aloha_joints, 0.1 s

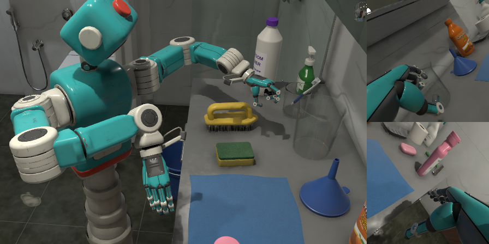R joints 111 23 -91 109 -113 99 -63, 375 -24 101, 10 14 -98, 86 -51 1, 63, tips 10 -8 81, 14 69 82, 3 70 83, -8 70 80, -19 69 68. L joints 104 116 -87 123 67 -34 45, 319 364 135, 58 -10 -81, -78 -35 -51, 21, tips 10 -10 72, 10 -52 73, 4 -29 49, -6 -27 43, -14 -25 39. Torso joints 325. Camera 789 -336 654, -62 53 -58, 65 76 1
[1.815, 2.026, -1.522, 2.150, 1.161, -0.587, 0.778, 0.33, 0.010, -0.010, 0.072, 0.010, -0.052, 0.073, 0.004, -0.029, 0.049, -0.006, -0.027, 0.043, -0.014, -0.025, 0.039, 1.931, 0.403, -1.592, 1.907, -1.981, 1.723, -1.094, 1.00, 0.010, -0.008, 0.081, 0.014, 0.069, 0.082, 0.003, 0.070, 0.083, -0.008, 0.070, 0.080, -0.019, 0.069, 0.068, 0.325]

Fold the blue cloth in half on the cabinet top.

[1.771, 1.908, -1.496, 2.126, 1.186, -0.616, 0.676, 0.33, 0.011, -0.010, 0.072, 0.010, -0.052, 0.073, 0.004, -0.029, 0.049, -0.006, -0.027, 0.043, -0.014, -0.026, 0.038, 1.920, 0.361, -1.601, 1.874, -1.988, 1.729, -1.068, 1.00, 0.010, -0.008, 0.081, 0.014, 0.069, 0.082, 0.003, 0.070, 0.083, -0.008, 0.070, 0.080, -0.019, 0.069, 0.068, 0.325]
